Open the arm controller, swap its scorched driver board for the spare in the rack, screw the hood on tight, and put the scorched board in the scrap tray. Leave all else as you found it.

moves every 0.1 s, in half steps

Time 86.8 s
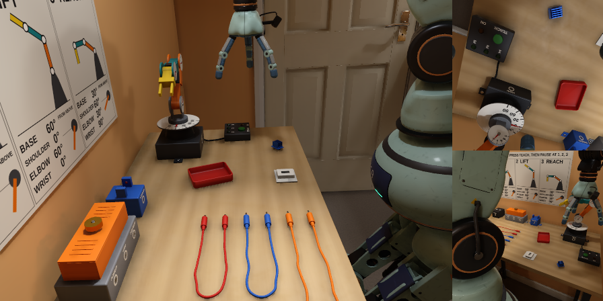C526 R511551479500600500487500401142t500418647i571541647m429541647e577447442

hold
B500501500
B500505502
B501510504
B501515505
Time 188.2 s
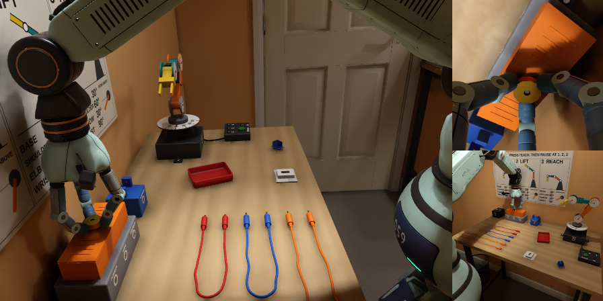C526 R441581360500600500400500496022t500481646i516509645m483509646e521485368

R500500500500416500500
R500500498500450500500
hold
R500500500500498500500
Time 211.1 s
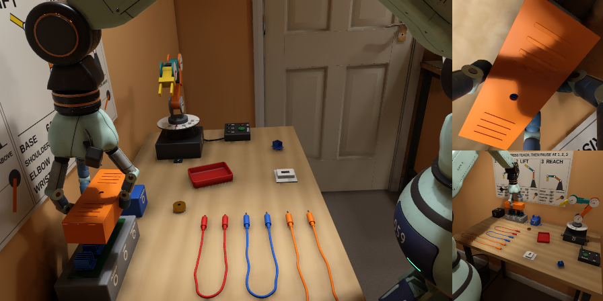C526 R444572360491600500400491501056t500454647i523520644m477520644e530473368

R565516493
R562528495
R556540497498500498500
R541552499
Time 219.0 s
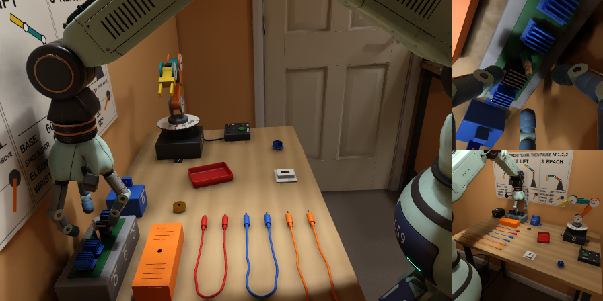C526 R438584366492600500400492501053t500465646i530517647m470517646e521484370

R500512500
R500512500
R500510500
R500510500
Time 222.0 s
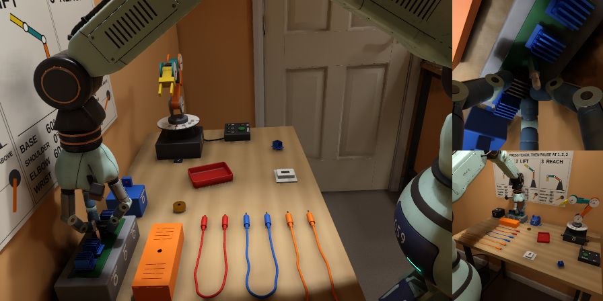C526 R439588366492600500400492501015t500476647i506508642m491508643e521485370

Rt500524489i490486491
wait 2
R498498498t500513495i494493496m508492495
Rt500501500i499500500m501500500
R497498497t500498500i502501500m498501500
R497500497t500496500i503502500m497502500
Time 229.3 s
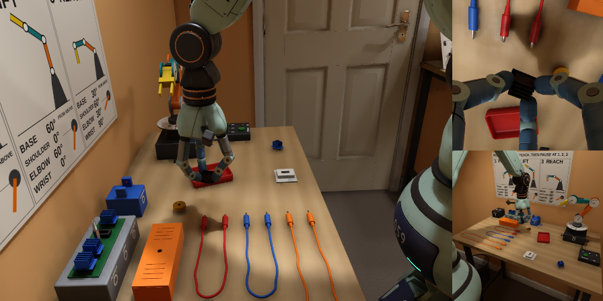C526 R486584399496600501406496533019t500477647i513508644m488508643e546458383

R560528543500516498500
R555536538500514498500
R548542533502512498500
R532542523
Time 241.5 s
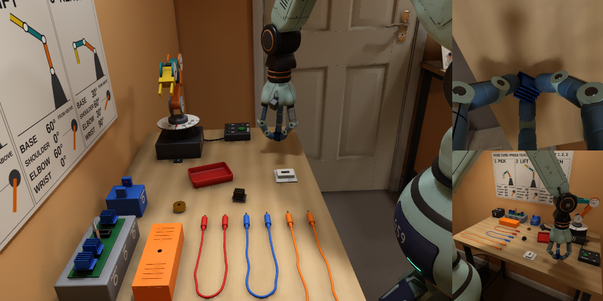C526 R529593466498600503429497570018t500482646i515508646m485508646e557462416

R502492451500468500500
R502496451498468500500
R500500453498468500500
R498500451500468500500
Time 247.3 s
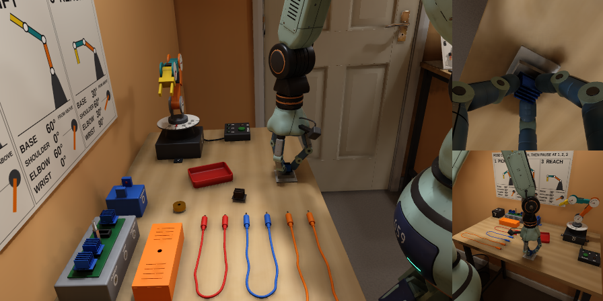C526 R530599431497600500400497503018t500482645i515508645m486508646e555458403

hold
R500502500
R500502500
R500504500
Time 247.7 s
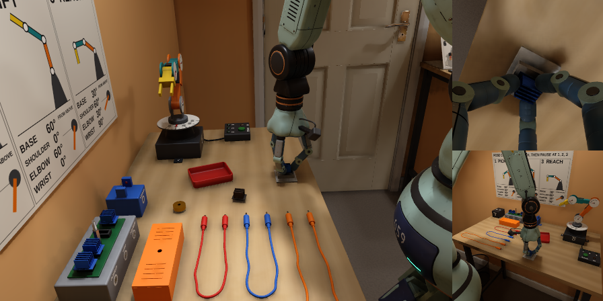C526 R530600431497600500400497503018t500482645i515508645m486508646e554458403

hold
R500502500m509497496
R500502500
R500504500
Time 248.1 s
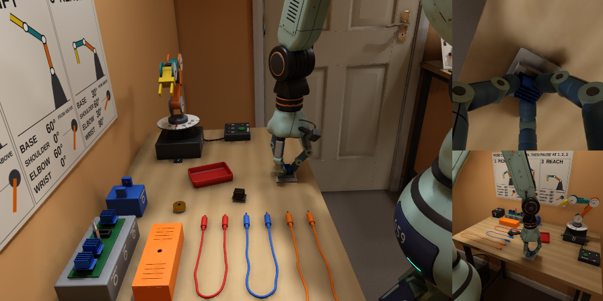C526 R530601431497600500400497503018t500483645i515508645m486508645e554459403

hold
hold
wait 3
R500502498502500502500
R500500500500500500500
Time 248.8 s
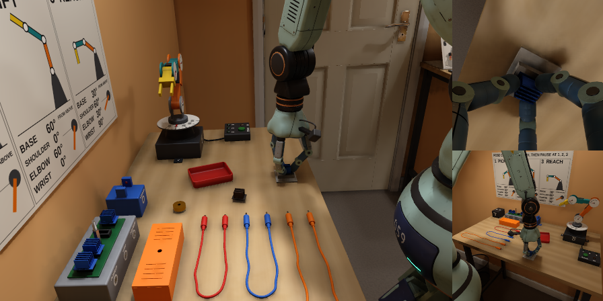C526 R530601431496600501400496503018t500483645i515508645m486508645e554458403

hold
Ri491499497
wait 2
Rt500501500i493499498m507498497
Ri497500499m503499499
R500500500t500499500i501500500m499500500
Rt500497500i502501500m498501500
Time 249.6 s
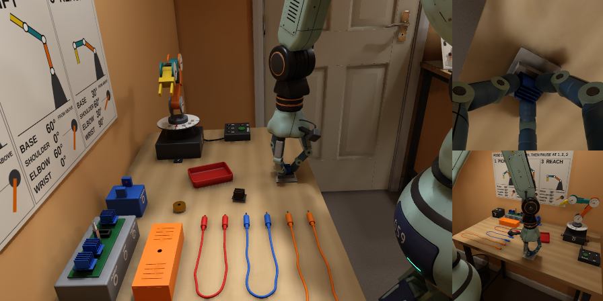C526 R530600431497600500400497502019t500482646i516509646m485509646e554458403

Rt500496500i503502500m497502500
hold
Rm497502500
Rt500498500i502502500m497502500
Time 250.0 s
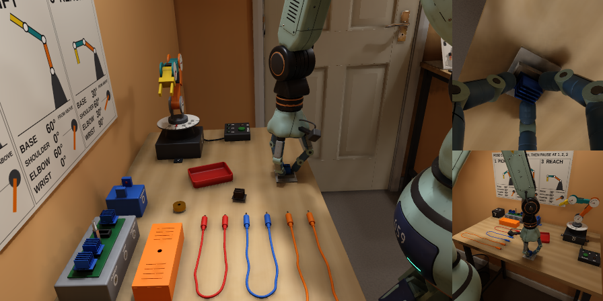C526 R530600431497600500400497502027t500478646i519511646m482511646e554458403

Rt500496501i504503501m495503501
Rt500488501i511506501m489506501
Rt500489501m490506501
Rt500492500
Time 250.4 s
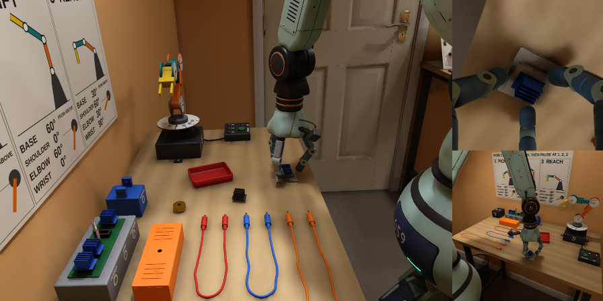C526 R530600431497600500400497502049t500467647i528516647m472516647e554458403

Ri503502500
hold
Rt500499500
R496500499500498498500
R490500500501498496500
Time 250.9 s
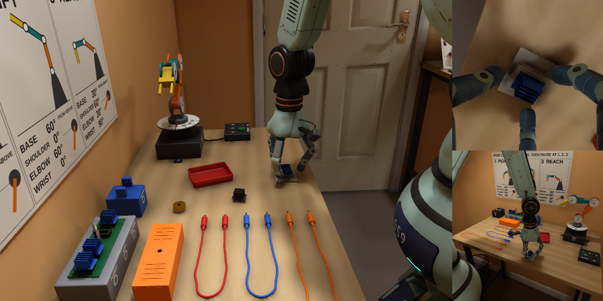C526 R530600431497600500400497502053t500465646i530517647m470517647e554459403

R484502501
R482502500
R488502499
hold
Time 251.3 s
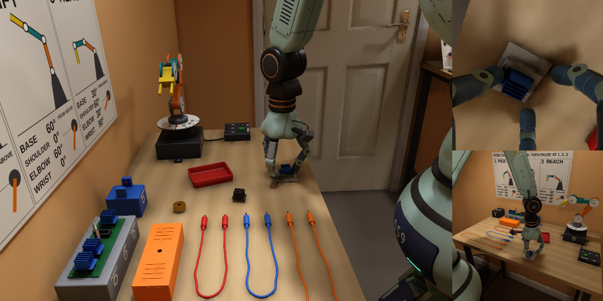C526 R527601431499600501400499502053t500465646i530517647m470517647e552460403

hold
R500498500
Rt500506500i495497500m506496500
Rt500512500i490494500m510494500
Rt500506500i496498500m504497500
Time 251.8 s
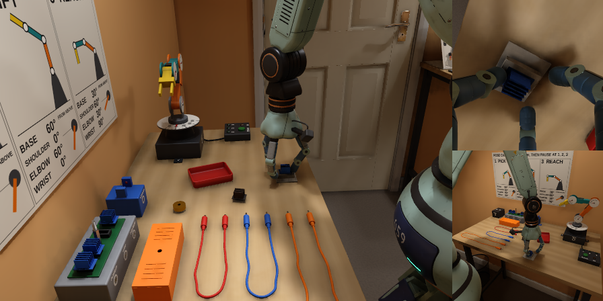C526 R527601431499600501400499502048t500468646i528516647m473516647e552459403

Rt500505498i494496497m506496497
Rt500506497i494497496m506496496
Ri493496497m507496496
Rt500508497i495497498m506497498
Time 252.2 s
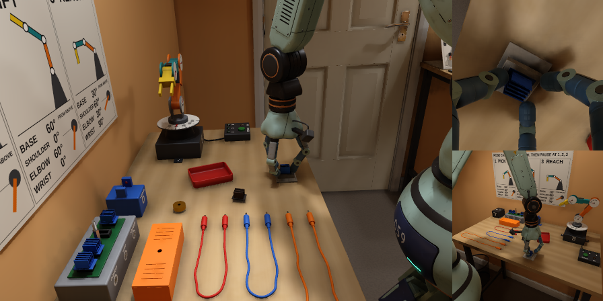C526 R527601431499600500400499502032t500470646i519511644m482510644e552460403

Rt500508497i496498499m504498499
Rt500509497i496498499m504498499
Rt500510497i496498499m503498499
Rt500511496i496498498m504498498
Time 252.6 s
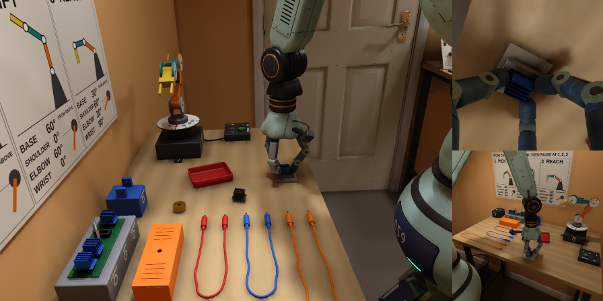C526 R527601431499600500400499502024t500471646i514508642m486508642e552460403

Rt500511496i497498498m504498498
R496498501t500512495i497498498m504498498
R498498502t500513495i496498498m504498498
R500498500t500514495i496498498m504498498
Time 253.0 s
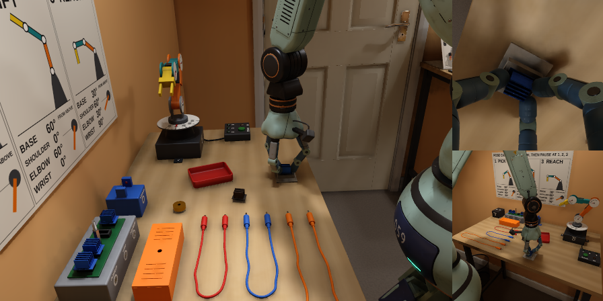C526 R527601431499600500400499502019t500472646i511507641m490507641e552459403

Rt500514495i496497498m504497498
Rt500518493i492495496m508494496
Rt500518493i492494496
Rt500519493m508494496
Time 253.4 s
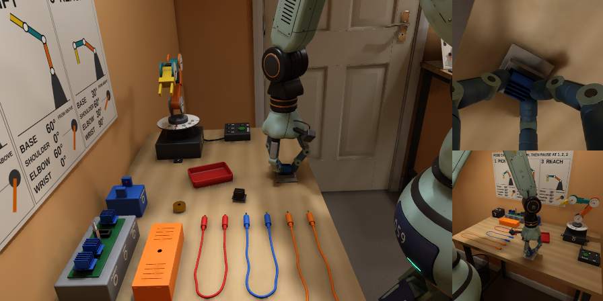C526 R528601431499600500400499502015t500473646i507506640m491506641e552459403

Ri496495498
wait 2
Ri497494497
hold
R500500502t500516494i500495499m504495497
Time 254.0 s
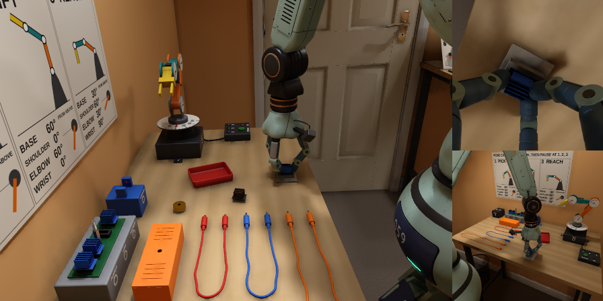C526 R528601431499600500400499502015t500473646i507506640m492506641e552459403

R502502502t500515494i501496500m503496498
Rt500514495i501496500m502495498
Rt500512495m501494498
Rt500511496m500494499
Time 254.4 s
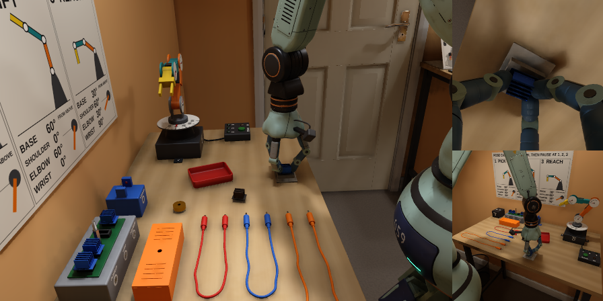C526 R528601431499600501400499502016t500475646i508507641m492508641e553459403

Ri501495499
hold
hold
R500498500
R500496500t500510496i501496499
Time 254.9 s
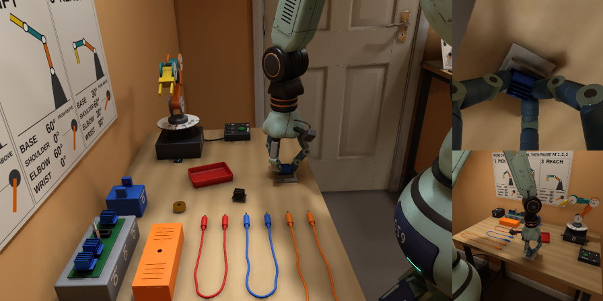C526 R528600431499600501400499502016t500475646i509507641m491508642e553459403

R502496500t500509497i503497501m498495500
R502494500t500507498i505499502m496497501
R502492500
R500490500t500507497i502497500m500498499
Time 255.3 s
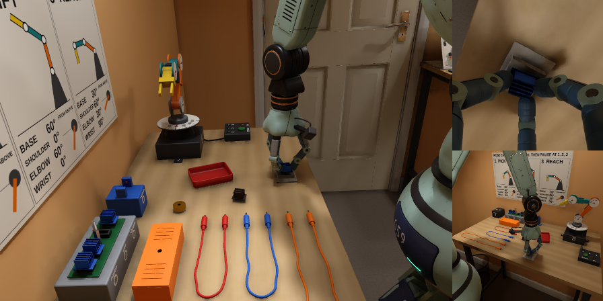C526 R528599432498600501400498502018t500475646i511509643m488506643e554458402

R500488500i498494497m502501499
R500488500t500504498i495494496m502501499
R500488500t500506498i492493495m504499499
R500488500i492493496
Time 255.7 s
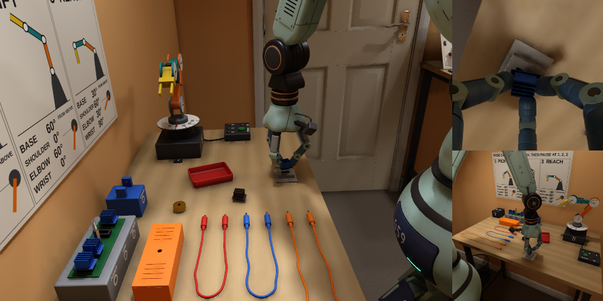C526 R528597432498600501400498502017t500477645i513509643m489506642e555457401

Rt500507498
R500498500t500508498m503499499
hold
Rt500506498i495494497m502501500
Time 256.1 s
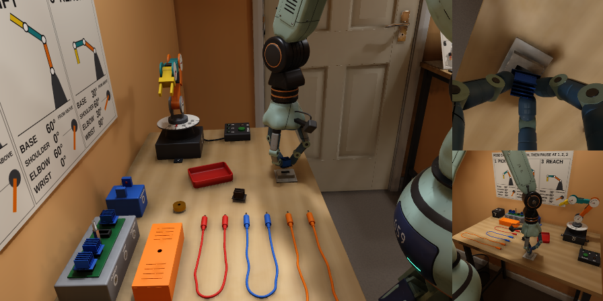C526 R528596432498600501400498502016t500477646i511509643m491505642e556456400

Rt500505498i496494497m500502500
R500502500498502500500m501502500
R502504500498508500500i495494497
R502504502498514498500
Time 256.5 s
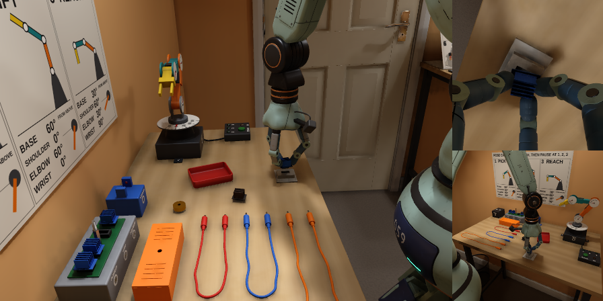C526 R528596432499600500400499504016t500477646i511509643m491507642e556457401

R502506502497516497500
R502506502497520497500
R501506504497522497500i494493496m502501500
R501504504498518498500
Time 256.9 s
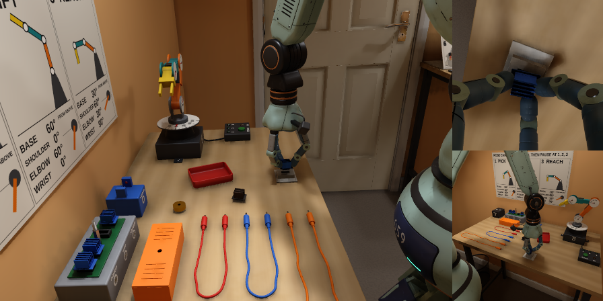C526 R528597432501600498401501517017t500477646i512509643m491507642e554458403

R502504502498516498500t500506498i493493495m503501499
R500502502498512498500m503500499
R500502502
R500502500500502500500
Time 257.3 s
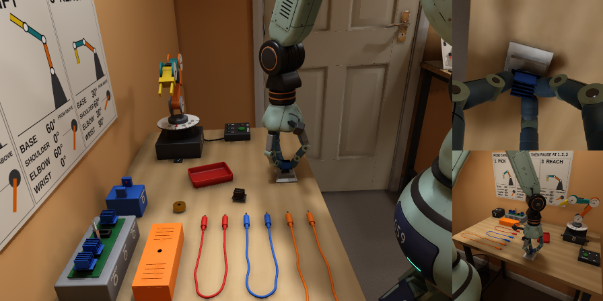C526 R529598433502600496404503527016t500477646i511509643m491507643e554459403

hold
Rt500504499i495495497m500502500
hold
hold
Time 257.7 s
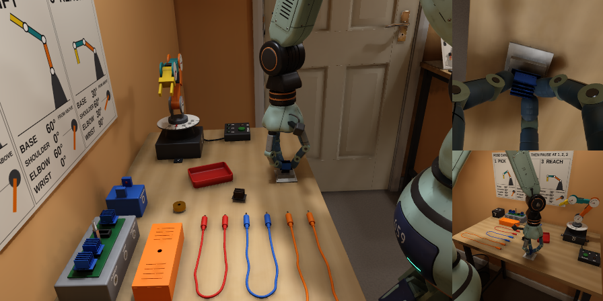C526 R529598433502600496404503528017t500477647i511509643m491508643e554459403

Rt500506498i493494497m502500500
R500502500
hold
Rt500507498i494494496m503499499
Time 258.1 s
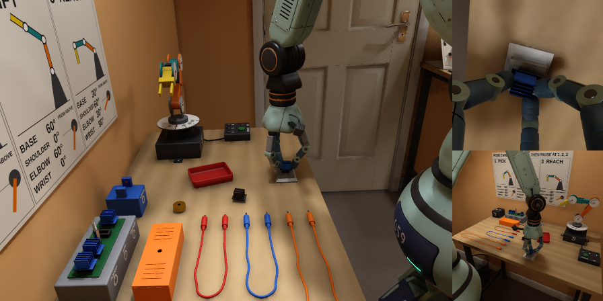C526 R529598433502600496404503528017t500476647i510509643m490509644e554459404

hold
hold
hold
hold
R498502500
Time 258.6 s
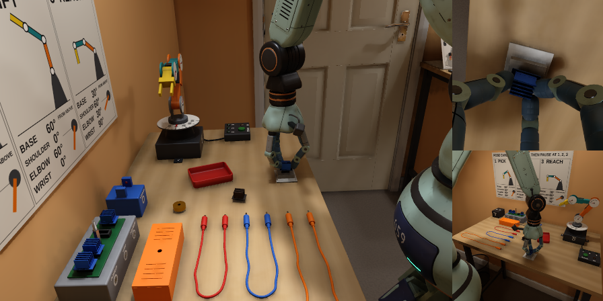C526 R529598433502600496404503528017t500477647i510509643m491509644e554459404

hold
R500502500
hold
R500502500
hold
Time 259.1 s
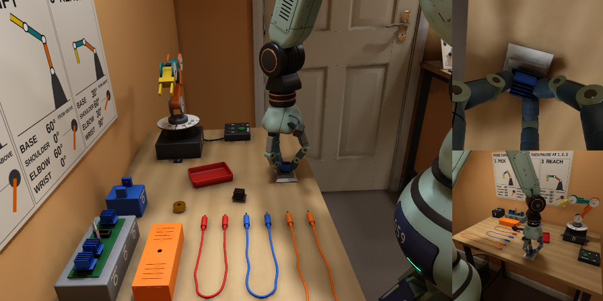C526 R528599433502600496404503528017t500477647i510509643m491509644e553459404

hold
R500502500
hold
R500502500
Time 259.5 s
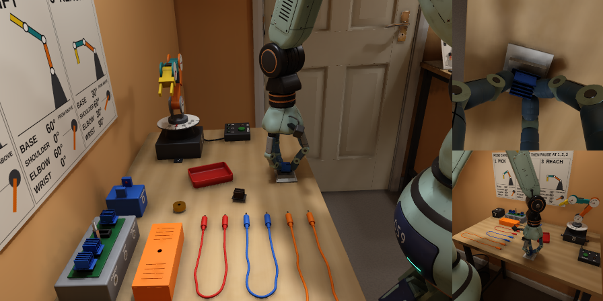C526 R528599433502600496404503528017t500477647i510509643m491509644e553459404

hold
R500502500
Ri495495496m503498498
hold
R500502500
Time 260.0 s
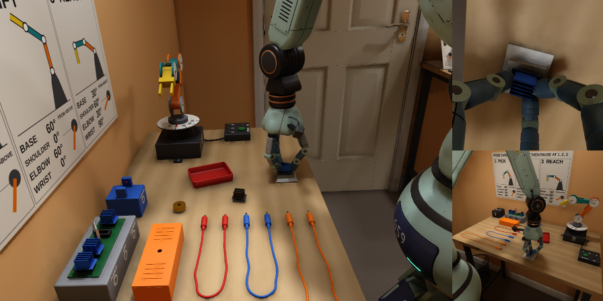C526 R528600433502600496404503528016t500477647i510509642m491509643e553460404

hold
R500502500
hold
R500502500
hold
R500502500
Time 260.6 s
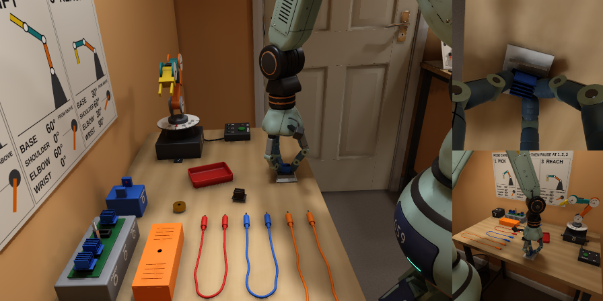C526 R528600433502600496404503528016t500477647i510509642m491509643e552460405

hold
hold
R500502500
hold
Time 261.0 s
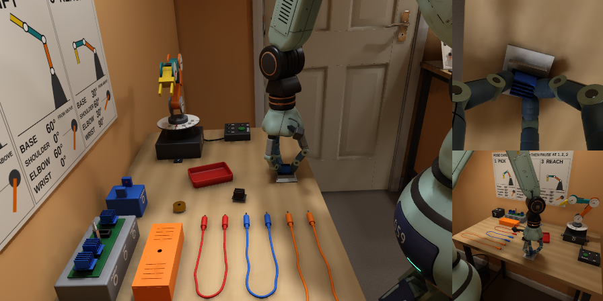C526 R528601433502600496404503528016t500477647i510509642m491509643e552460405

hold
Ri493495496
hold
R502500500
R500498500
hold
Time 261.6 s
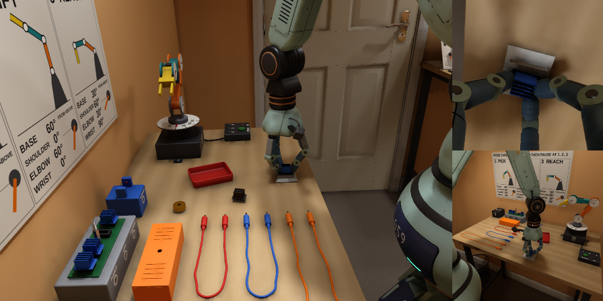C526 R529600433502600496404503528016t500477647i510509642m491509643e552460405

R498496500
hold
hold
Ri495494497m502498499
